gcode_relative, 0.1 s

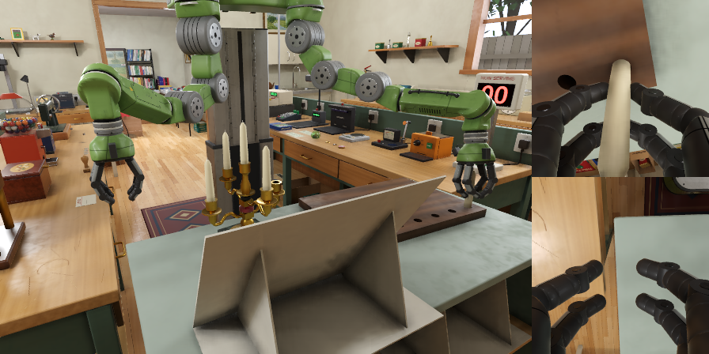R 372 -507 1030, 0 0 -100, 0 100 0, 29, tips 18 -23 147, 18 22 147, -18 22 147, -18 -22 147. L 661 421 946, 23 -9 -97, 36 93 0, 13, tips 19 13 147, 18 -16 147, -18 -6 143, -18 6 143. Base. Camera 1176 -513 1321, -85 42 -33, 45 89 -2

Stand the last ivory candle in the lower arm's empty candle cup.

T1 G91 G1 X0.0 Y0.0 Z0.0 A0.0 B0.0 C0.0 S29.6
T2 G91 G1 X-0.5 Y-0.1 Z8.8 A0.0 B0.0 C0.0 S0.3
